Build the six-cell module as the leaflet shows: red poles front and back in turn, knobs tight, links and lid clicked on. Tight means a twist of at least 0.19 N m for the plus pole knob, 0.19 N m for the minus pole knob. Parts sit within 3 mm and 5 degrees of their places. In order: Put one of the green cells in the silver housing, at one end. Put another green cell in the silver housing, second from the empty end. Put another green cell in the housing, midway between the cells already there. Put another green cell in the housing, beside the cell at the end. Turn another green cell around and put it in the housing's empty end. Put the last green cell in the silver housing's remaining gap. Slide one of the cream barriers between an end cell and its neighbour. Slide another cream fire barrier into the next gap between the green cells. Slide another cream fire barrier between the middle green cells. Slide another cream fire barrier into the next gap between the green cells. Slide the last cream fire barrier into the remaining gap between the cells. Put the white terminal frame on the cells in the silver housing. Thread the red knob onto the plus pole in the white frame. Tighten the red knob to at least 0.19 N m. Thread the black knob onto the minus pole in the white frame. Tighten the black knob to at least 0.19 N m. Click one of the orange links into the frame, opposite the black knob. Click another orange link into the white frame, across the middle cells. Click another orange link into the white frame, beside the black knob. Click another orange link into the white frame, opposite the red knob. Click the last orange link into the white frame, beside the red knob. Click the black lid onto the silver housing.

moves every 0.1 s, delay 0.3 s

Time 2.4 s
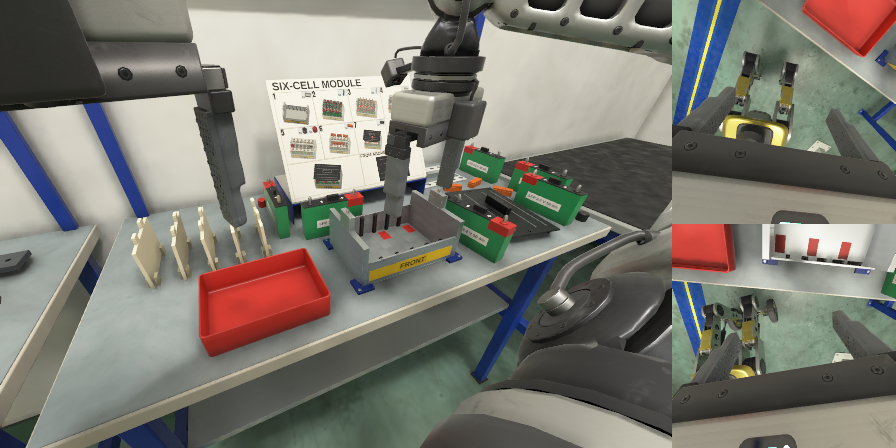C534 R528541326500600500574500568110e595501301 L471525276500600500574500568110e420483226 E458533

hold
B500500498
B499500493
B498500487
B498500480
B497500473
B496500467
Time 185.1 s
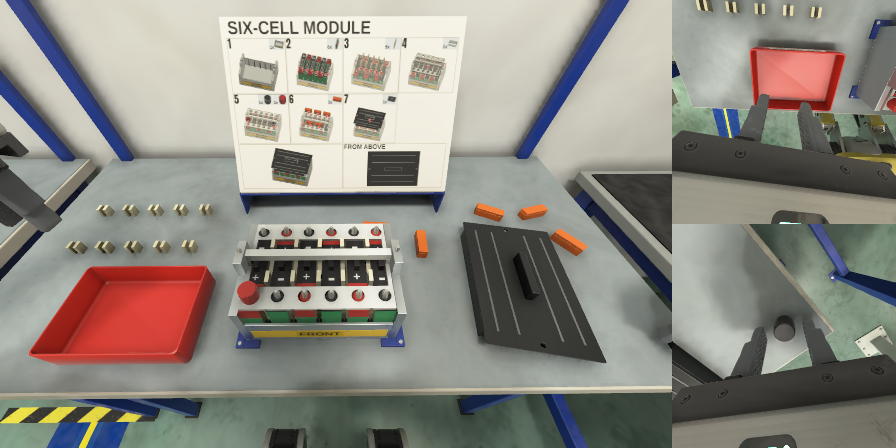C549 R632603278500600500587500451044e627535208 L415555296500600501599500484036e372521241 E500549

R500500500500500500473
hold
R500498500
R500492500
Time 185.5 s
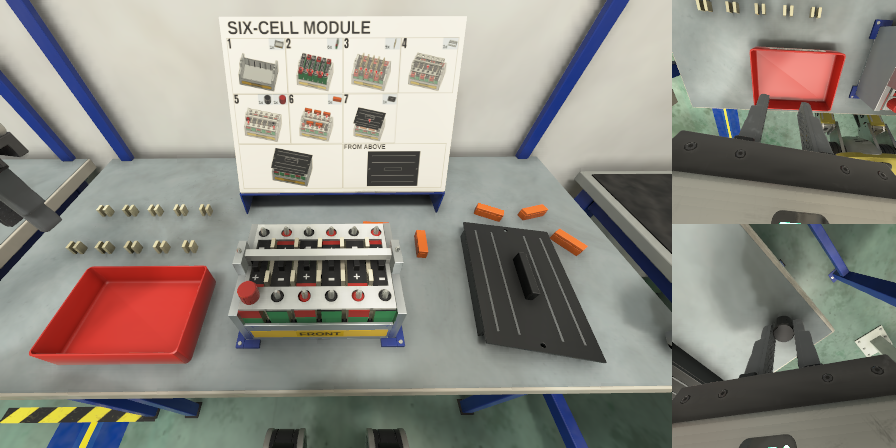C549 R632603278500600500587500451023e627535208 L415555296500600501599500484036e372521241 E500549

R500485500
R499480500
R496476500500499500500
R486472501500496500500e499504498
R474471502500493500500
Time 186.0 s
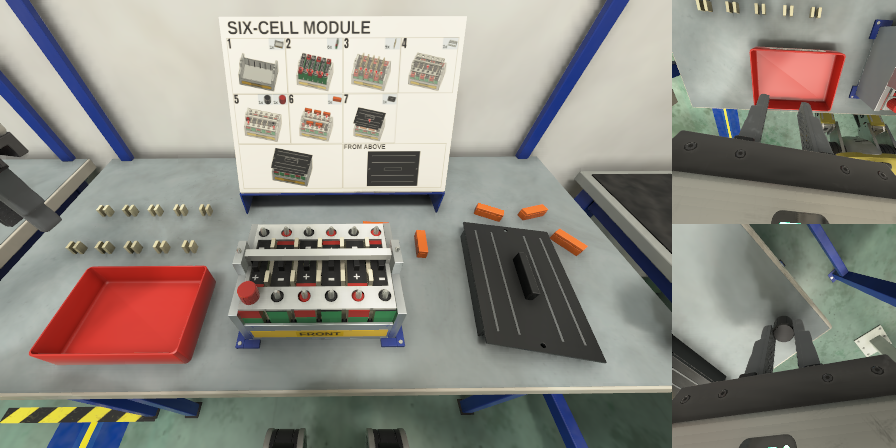C549 R632600279500600500587500451023e627535207 L415555296500600501599500484036e372521241 E500549

R463475503500491500500
R455480504499489500500
R451485504499487501500
R450488504500486501500e505497521
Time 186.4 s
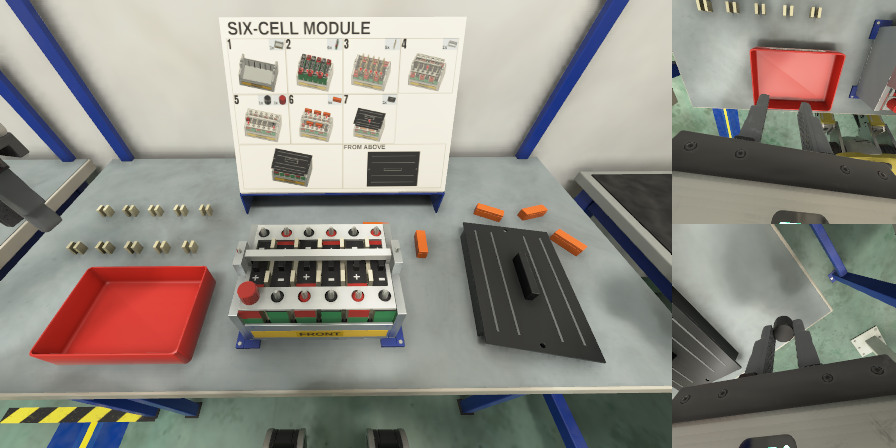C549 R623587279500600501591500458023e627536207 L415555296500600501599500484036e372521241 E500549

R449489505500486501500e506497527
R449488505500486501500
R449488504500485500500 L500500501
R449489504500484500500
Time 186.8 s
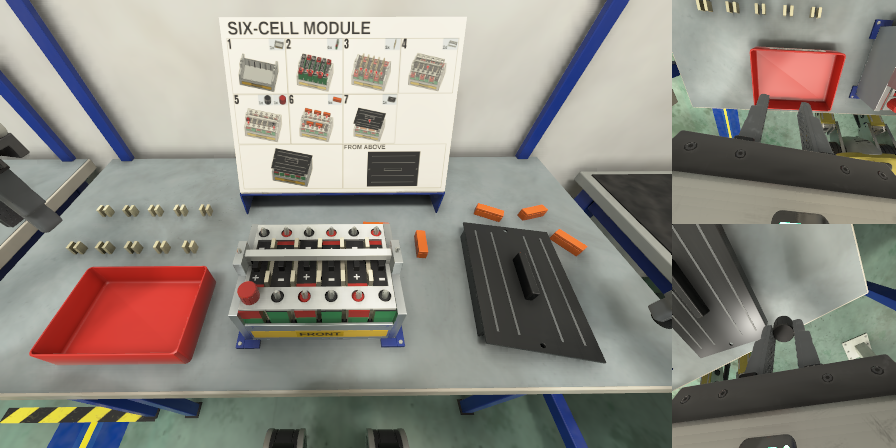C549 R602580281500600500597500477023e630533217 L415555296500600501599500484036e372521241 E500549

R449489505500484501500
R449489505500484501500
R449489505500485501500
R448489505500485501500e481474559
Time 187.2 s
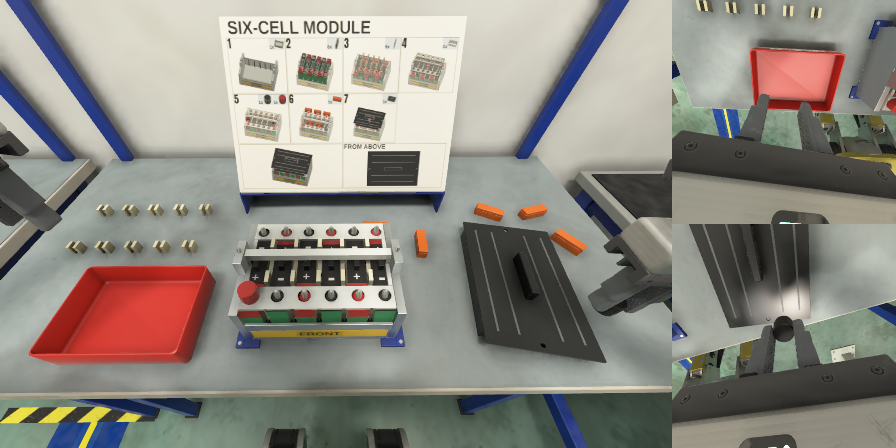C549 R582575282501600500600499497023e631528230 L415555296500600501599500484036e372520242 E500549

R448488505500485501500e473471558
R449488505500486501500
R448488505500486501500
R448489505500487501500
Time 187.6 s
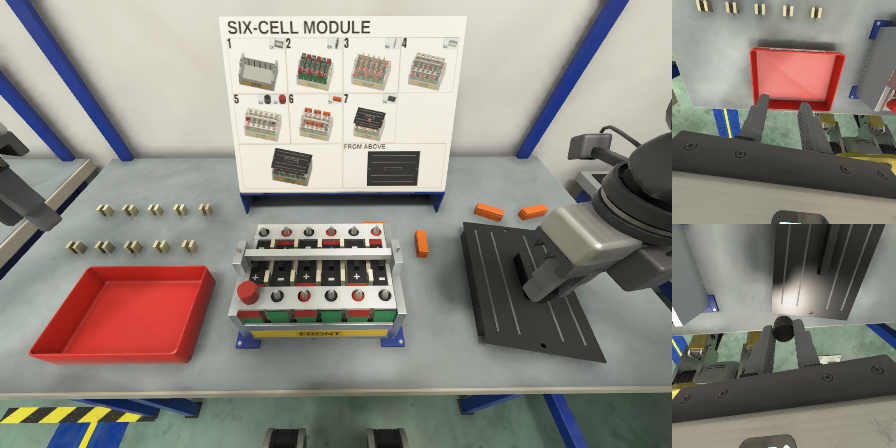C549 R557570284501600500597499524023e622514262 L415555296500600501599500484036e372520242 E500549

R448492505500489501500
R450496505499490501500e453486535
R458505504500493501500e459492527
R469512503500496501500e469499519
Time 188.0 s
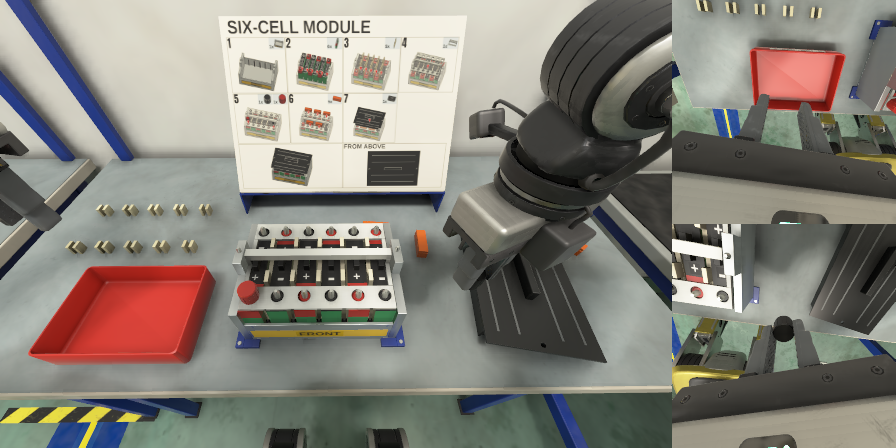C549 R534565286501600500590499543023e603506283 L415554296500600501599500484036e372520242 E500549

R483515502500498501500e483505512
R493514502
R498508501
hold
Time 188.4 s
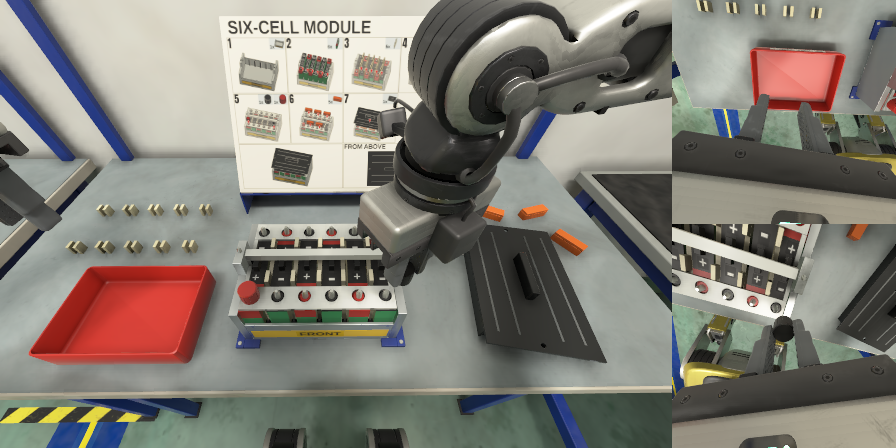C549 R518568287501600499586500551023e589505293 L415555296500600501599500484036e372520242 E500549

R500500500
hold
R500501500
R500504499
R501507498
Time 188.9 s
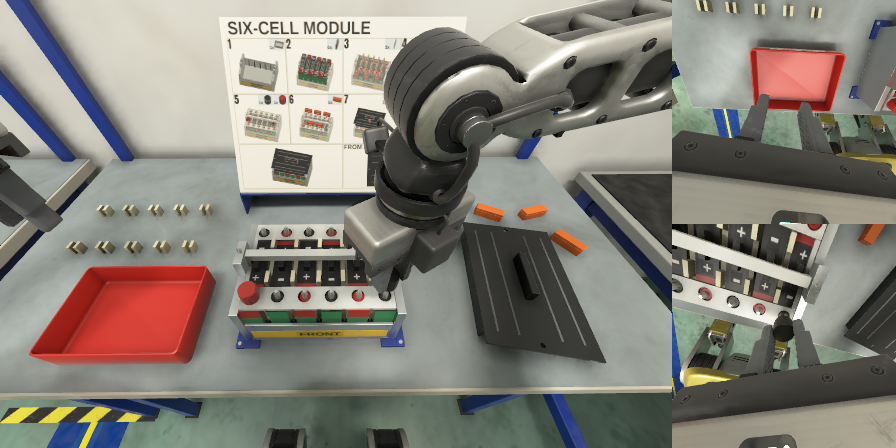C549 R517571287500600500586500551023e588506293 L415555296500600501599500484036e372520241 E500549

R501508498
R500508499
R499506500
R500505500
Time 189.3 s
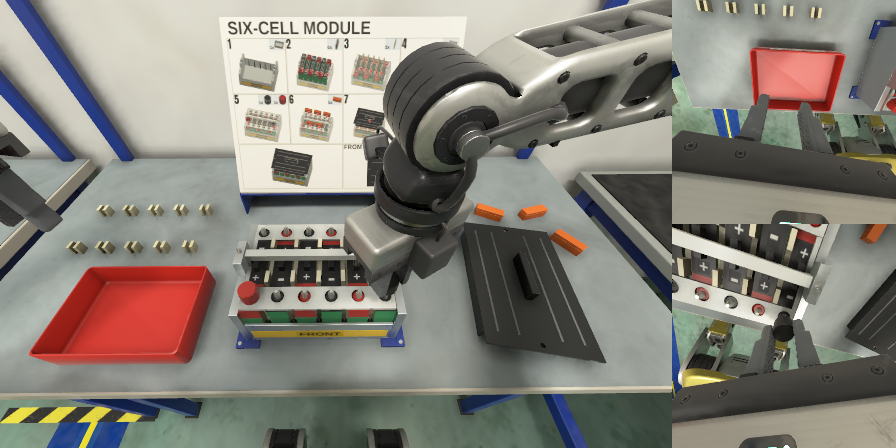C549 R517573287500600500586500551023e588507294 L415555296500600501599500484036e372521241 E500549

R500505500
R500505500
R500504500
R500504500
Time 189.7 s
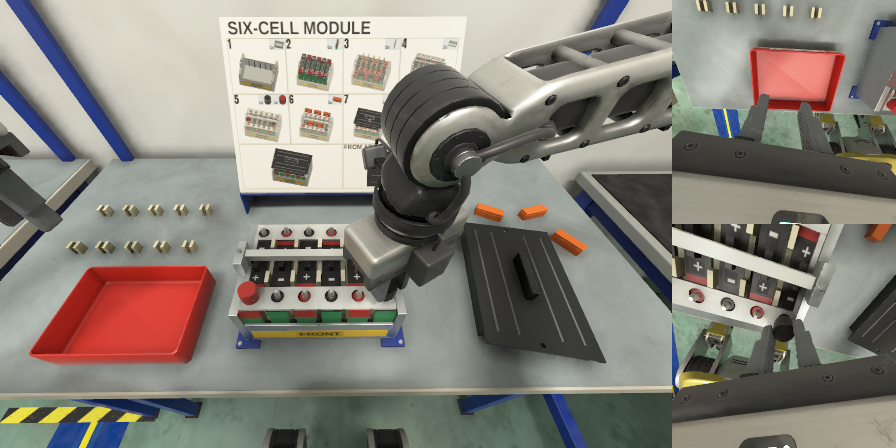C549 R517576287500600500586500551023e588509294 L415555296500600501599500484036e372520241 E500549

hold
hold
R499501500500508500500
R499501500500518500500
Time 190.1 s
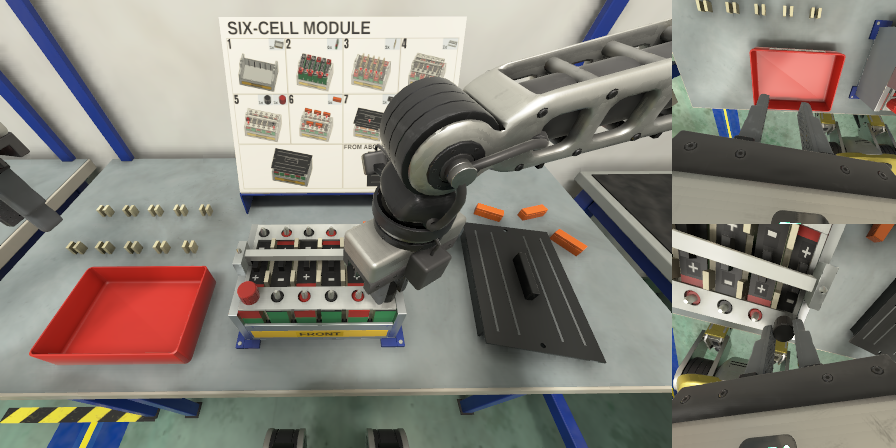C549 R517577287500600500586500551023e588509295 L415555296500600501599500484036e372521241 E500549

R500501500500533500500
R500501500500546500500e499493498
R500501500500552500500
R500501500500553500500
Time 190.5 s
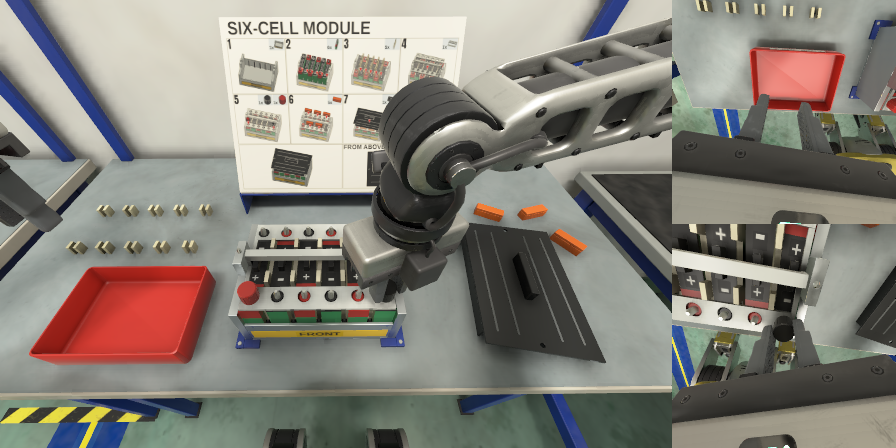C549 R517577287500600500597500526023e588509295 L415555296500600501599500484036e372521241 E500549

R500501500500554500500e498493499
R500501500500554500500
R501501500500553500500
R501501500500553500500e498491497
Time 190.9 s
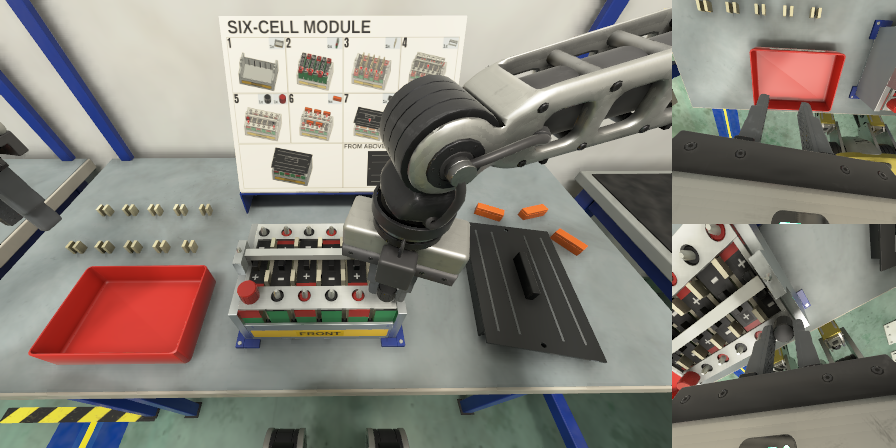C549 R517577287500600500586500449023e587506294 L415554296500600501599500484036e372520242 E500549

R501501499500553500500
R501501499500553500500
R501501499500553500500
R501501499500553499500e497489498
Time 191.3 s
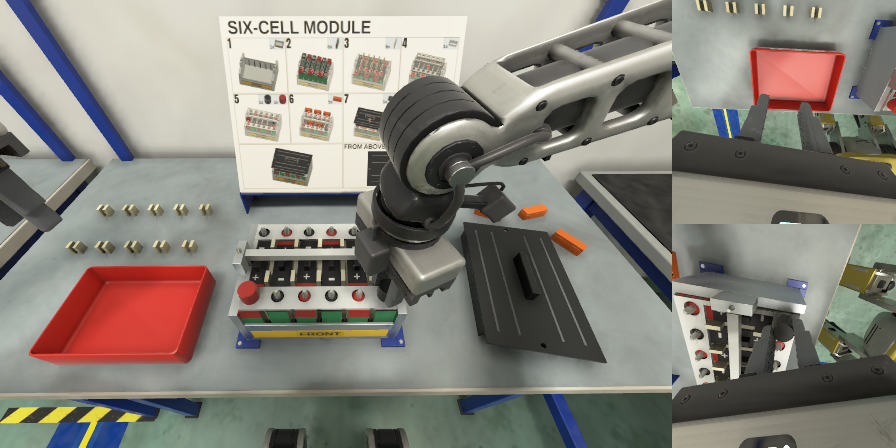C549 R517577287500600500522500402023e586502293 L415555296500600501599500484036e372520241 E500549

R501501498499553499500
R501501498499553500500
R501501498499553500500e497491497
R501500498499553500500
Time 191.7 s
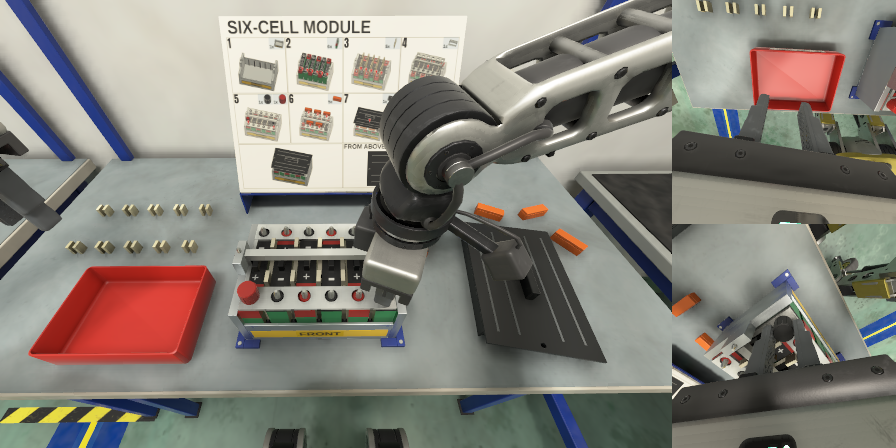C549 R517577287500600500453500412023e585500292 L415555296500600501599500484036e372520241 E500549

R501500497499553500500
R501500497499553500500e495489496
R500500497499553500500
R500500497499553500500 L500500499
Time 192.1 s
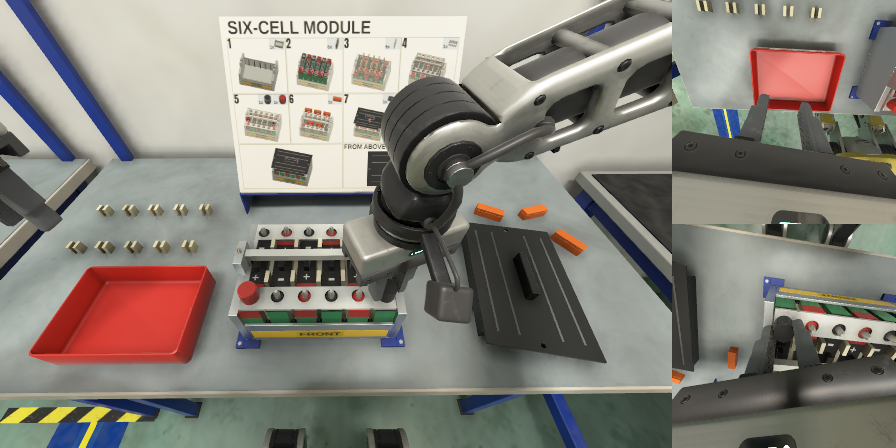C549 R517577287500600501401500483023e584495290 L415555296500600501599500484036e372520241 E500549

R500500497499553500500
R500500497499551500500e493487494
R499500497499542500500
R499500498499528500510
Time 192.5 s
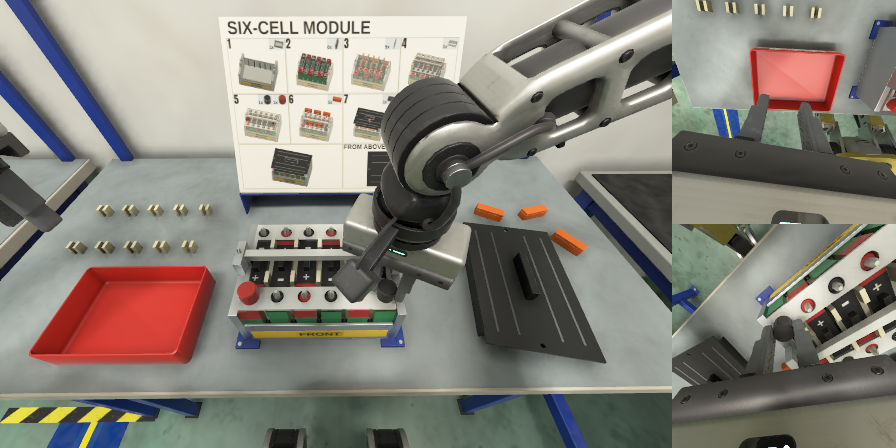C549 R517578287500600501414500551023e582491289 L415555296500600501599500484036e372521241 E500549

R499501498499508501500
R499501499500488500500
R500500500500468500500
R500500500500453500500
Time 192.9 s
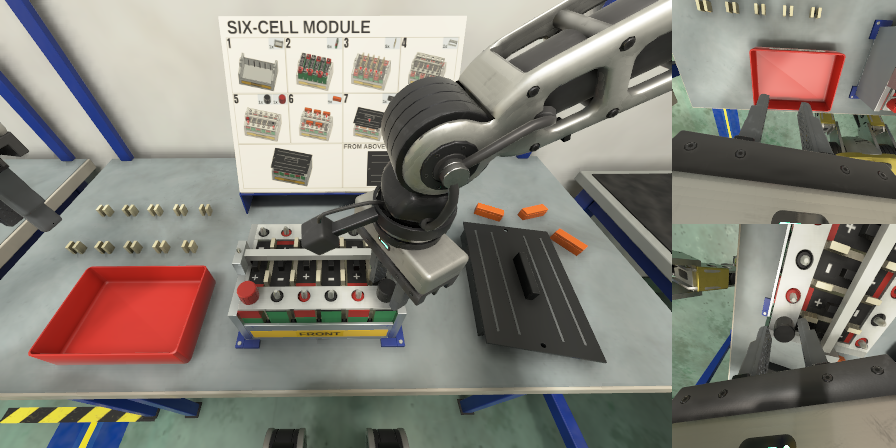C549 R517578287500600500451500587033e580487287 L415555296500600501599500484036e372520241 E500549

R500500500500447500500
R500500500500446500500e505510504
R500500500500445500500
R500500500500445500500
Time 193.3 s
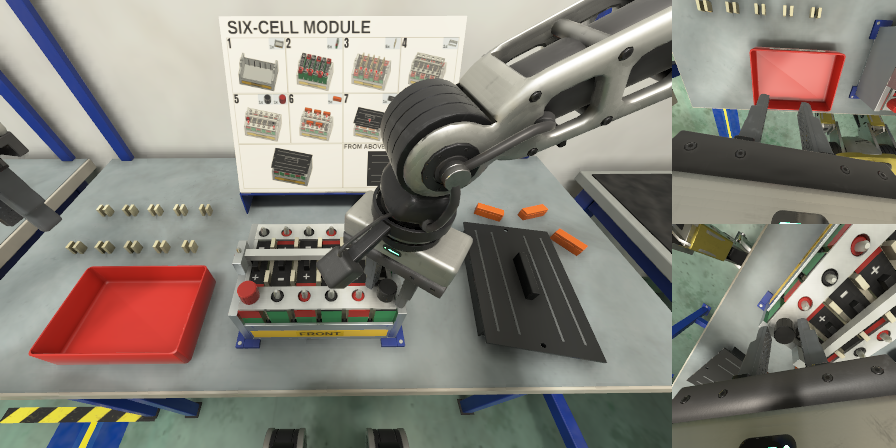C549 R517578287500600500409500541033e582491290 L415555296500600501599500484036e372520241 E500549

R500500500500446500500
R500500500500446500500e504508503
R500500500500446500500
R500500500500446500500
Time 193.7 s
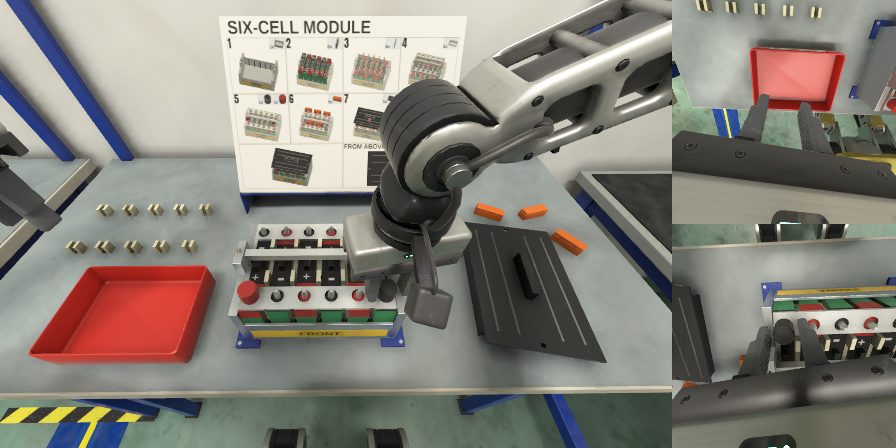C549 R517578287500600500408500460033e584496291 L415555296500600501599500484036e372520241 E500549

R500501500500446500500e504507502
R500500500500446500500
R500500500500446500500
R500500500500446500500
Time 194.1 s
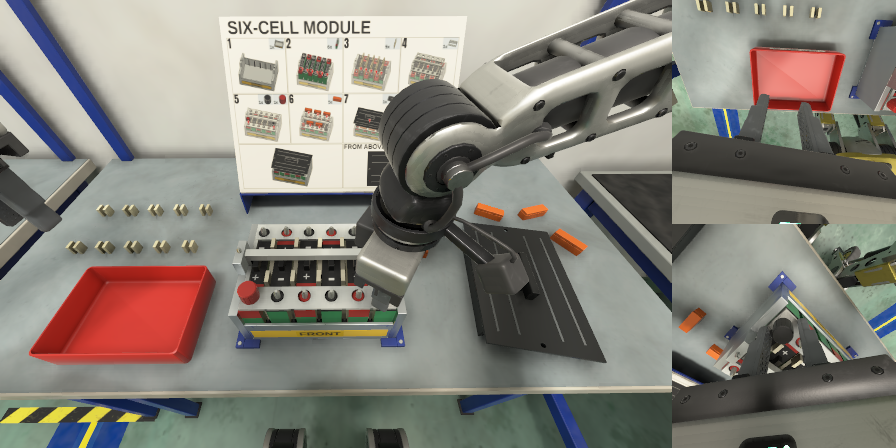C549 R517578287500600500458500409033e585499292 L415555296500600501599500484036e372520241 E500549

R500500500499446500500e502507502
R500500500500446500500
R500500500500446500500
R500500500500446500500e502505501
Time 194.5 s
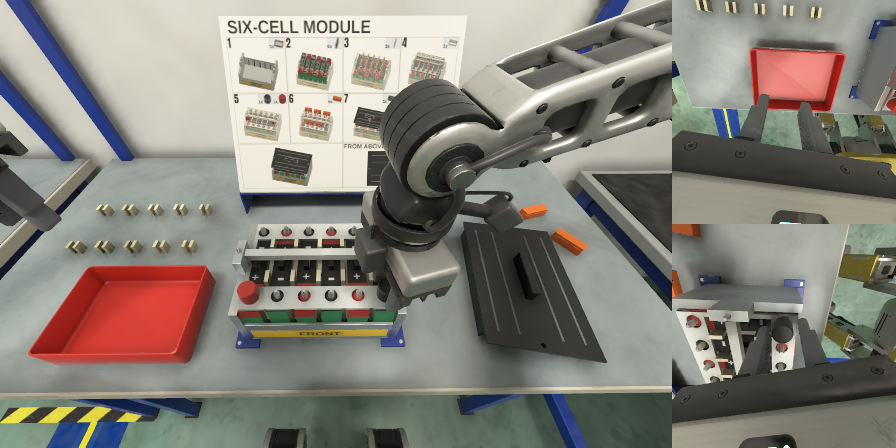C549 R517577287500600500538500407033e586503293 L415554296500600501599500484036e372520241 E500549

R500500500500446500500
R500500500500446500500
R500501500500446500500
R500501500500446500500e501504501
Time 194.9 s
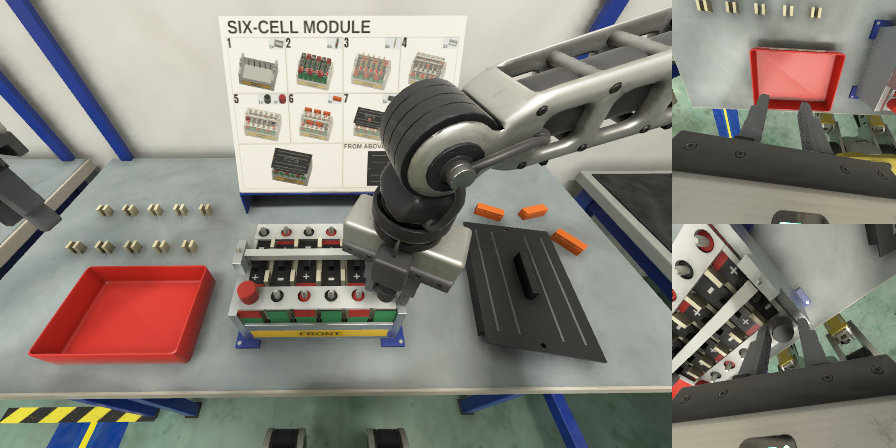C549 R517577287500600500597500475033e587506294 L415554296500600501599500484036e372520241 E500549

R500500500500446500500
R500500500500446500500
R500500500500446500500
R500500500500447500500e500503501
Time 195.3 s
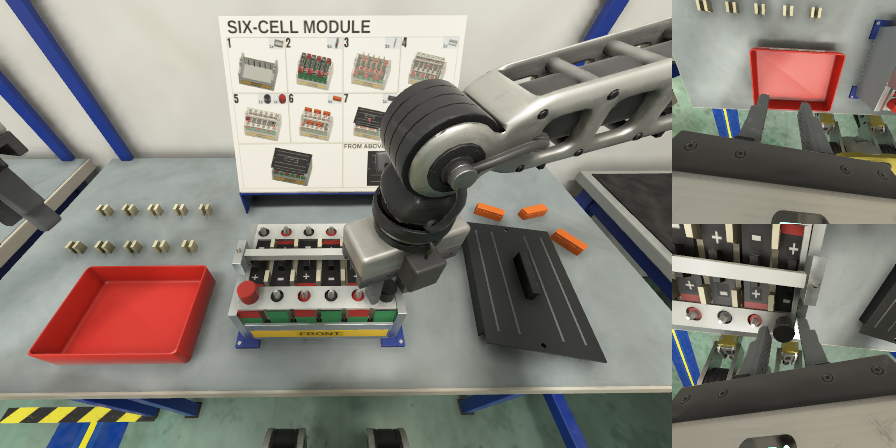C549 R517578287500600500584500554033e588509295 L415554296500600501599500484036e372520241 E500549

R500500500500457500500
R500500500500470500500
R500500500500485500500
hold
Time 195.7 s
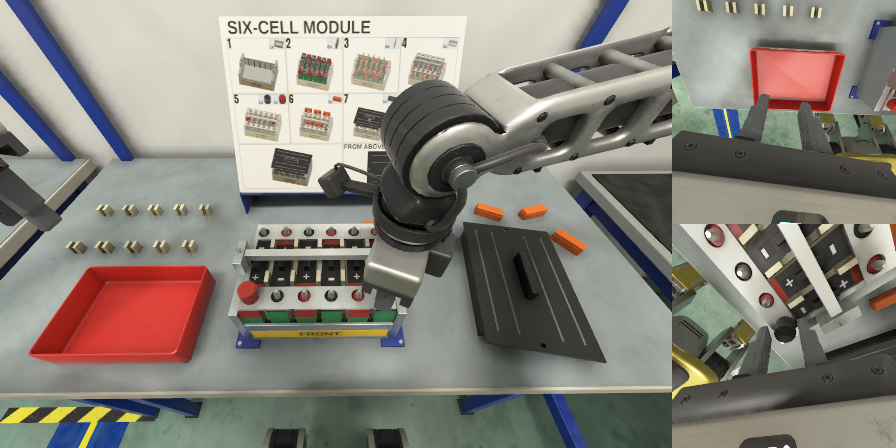C549 R517578287500600500530500595033e588512295 L415555296500600501599500484036e372521241 E500549

R500500500500499500500
hold
hold
R500500500500508500467
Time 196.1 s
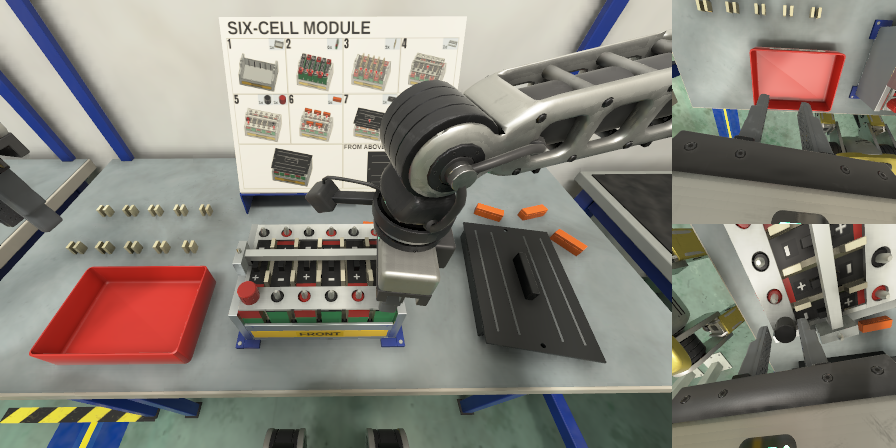C549 R517578287500600500510501600033e588512295 L415555296500600501599500484036e372521241 E500549

R500500500500519500500
R500500500500534499500
R500500500500547499500e498492499
R500500500500552500500
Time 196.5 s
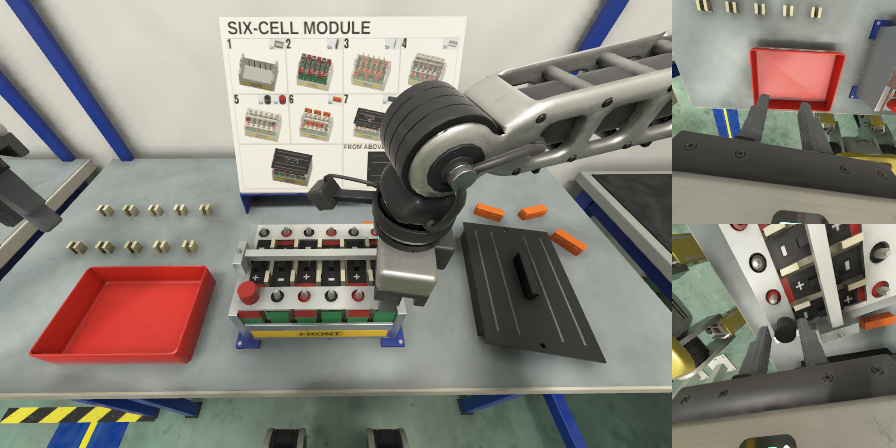C549 R517578287500600500523501597033e588512295 L415555296500600501599500484036e372521241 E500549

R499500499500553501500
R499500499500554500500
R500500499500555500500e499492499
R500499499500555501500
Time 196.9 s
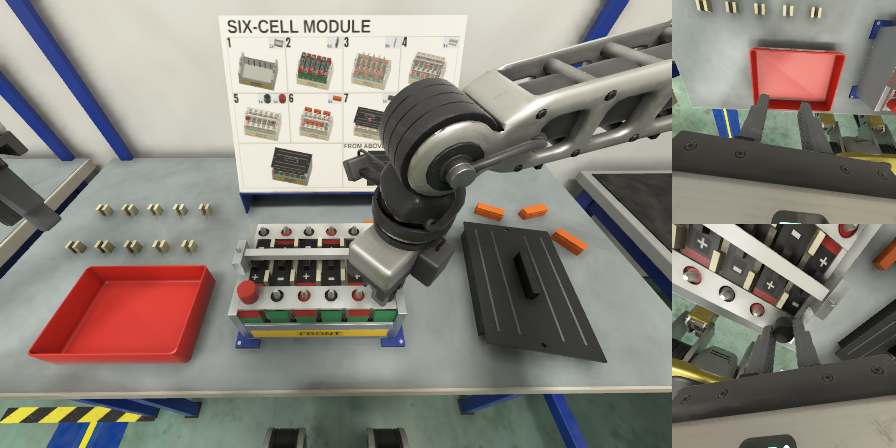C549 R517578287500600500584500555022e588509295 L415554296500600501599500484036e372520241 E500549

R500499499500554500500
R500499499500554500500e499493498
R500499499500554500500
R500499499500554500500
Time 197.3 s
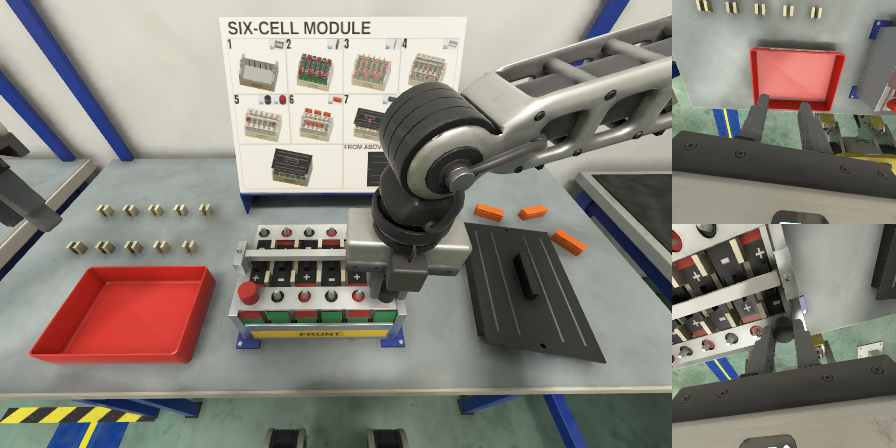C549 R517578287500600500597500475022e587507294 L415555296500600501599500484036e372521241 E500549

R501499499500554500500e499492498
R501499499500554500500
R501499499500555500500e499490497
R501499499500555500500
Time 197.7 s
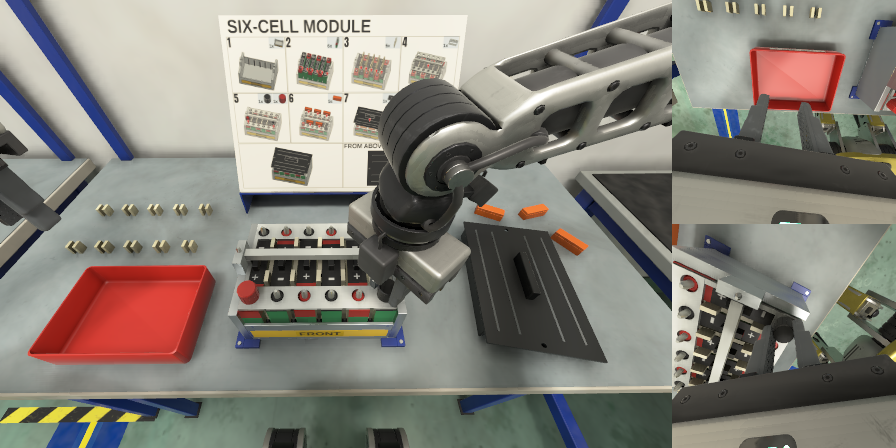C549 R517578287500600500547500412022e586504293 L415554296500600501599500484036e372520241 E500549

R501499499500554500500
R501499498500554500500e498490497
R501499498500554500500
R501499498500554500500
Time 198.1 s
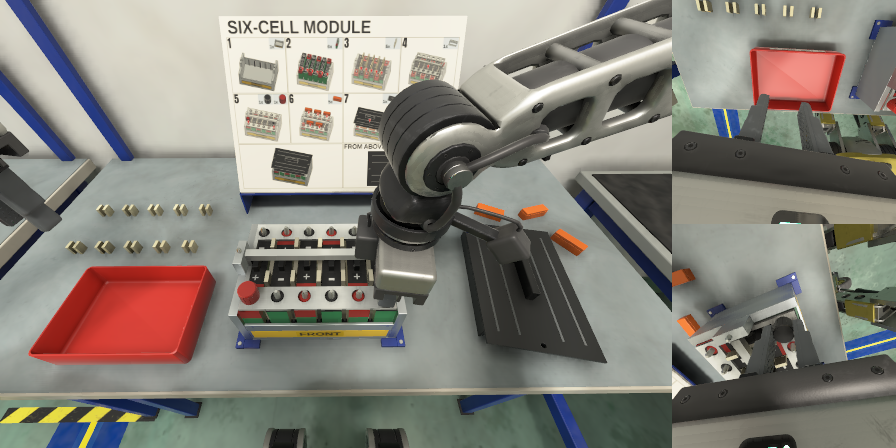C549 R517578287500600500467500406022e586501293 L415555296500600501599500484036e372520241 E500549

R501499498499554500500e496488495
R501499498499554500500
R501499498499554500500
R500499498499554500500
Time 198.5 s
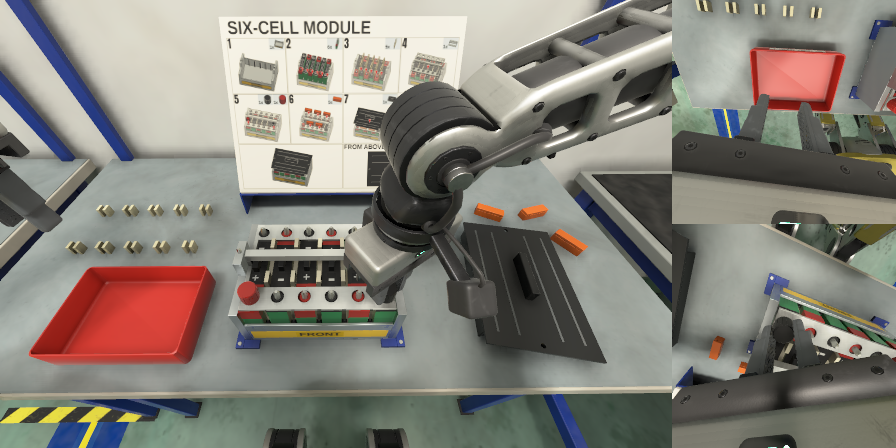C549 R517578287500600500408500461022e584496291 L415555296500600500599500484036e372520241 E500549

R500499498499554500500
R500499498499554500500e494486495
R500499498499553500500
R500499498500543500500
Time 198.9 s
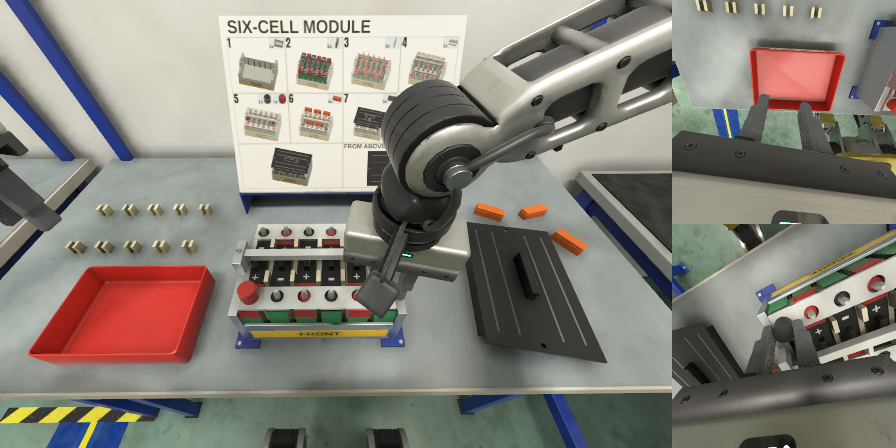C549 R517578287500600500409500541022e582492290 L415554296500600501599500484036e372520241 E500549

R500499498500529500510
R499499498499508500500
R499500499500487500500
R500501500500467500500
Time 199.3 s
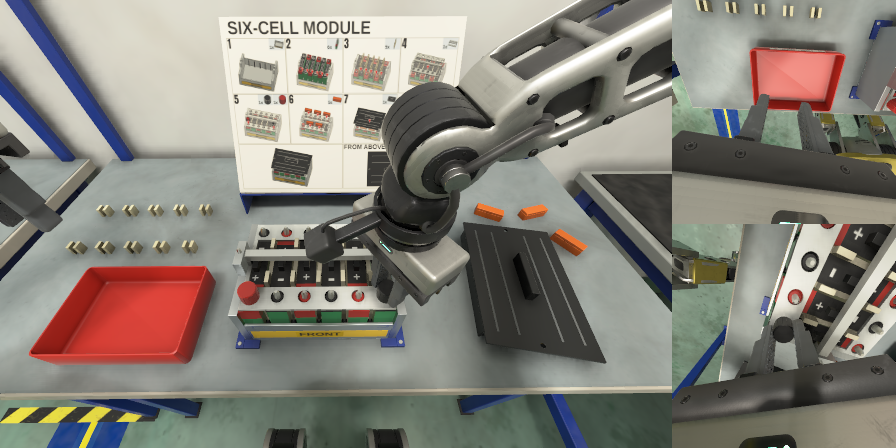C549 R517578287500600500448500585022e580488288 L415555296500600501599500484036e372521241 E500549

R501500500500453500500
R500500500500447500500
R500500500500446500500e504510503
R500500500500446500500
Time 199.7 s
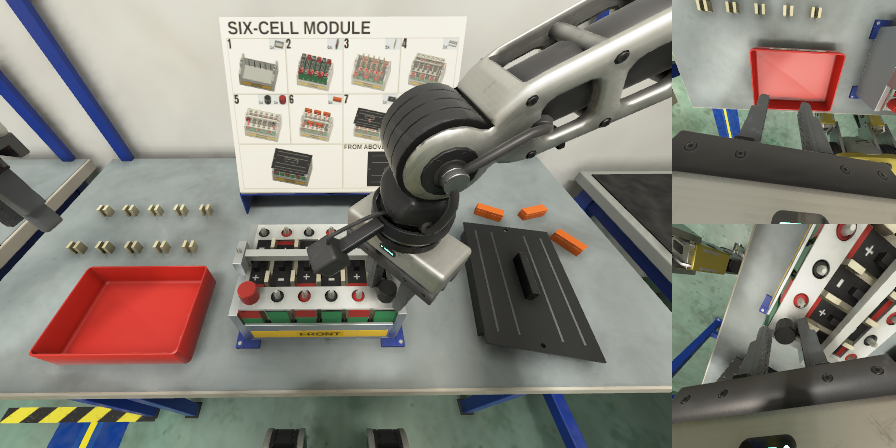C549 R517578287500600500419500559032e582491289 L415555296500600501599500484036e372521241 E500549

R500500500500446500500
R500500500500446500500
R500500501500446500500e503508503
R500500500500446500500
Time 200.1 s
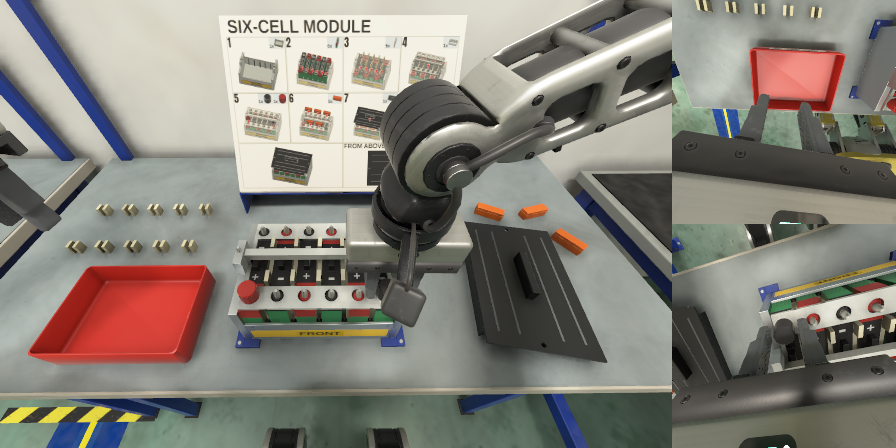C549 R517578287500600500402500480032e584495291 L415554296500600501599500484036e372520241 E500549

R500500500500446500500
R500500500500446500500e503509503
R500500500500446501500
R500500500500446500500e503507502
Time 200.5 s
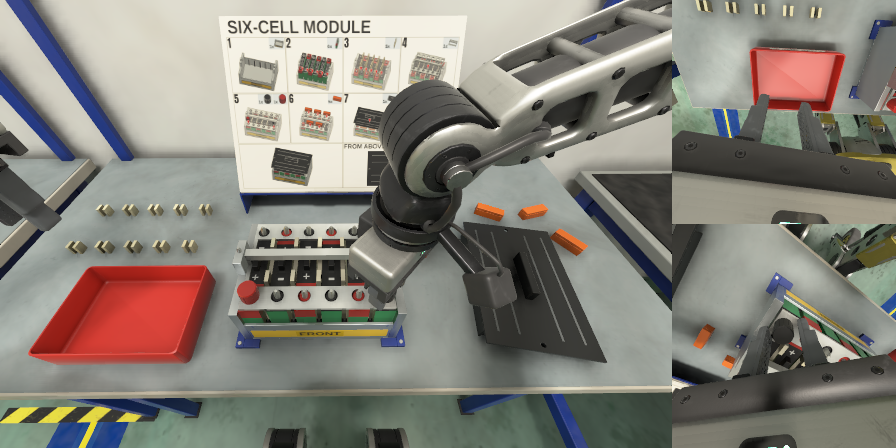C549 R517578287500600500448500414032e585500292 L415554296500600501599500484036e372520241 E500549

R500500500500446500500
R500500500500446500500e501506501
R500501500500446500500
R500500500500446500500
